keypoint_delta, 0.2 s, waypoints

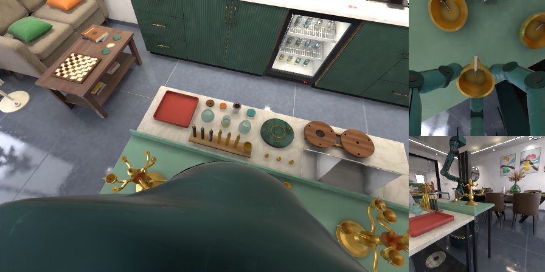R -49 888 36, 1 100 0, 16 0 -99, 40, tips 0 -30 152, 23 13 152, -25 14 152. Base. Camera 1719, 0 89 46, 100 0 0

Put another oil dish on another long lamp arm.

R496489505509500483494499512t500513495i485491493m516491493 B500500500
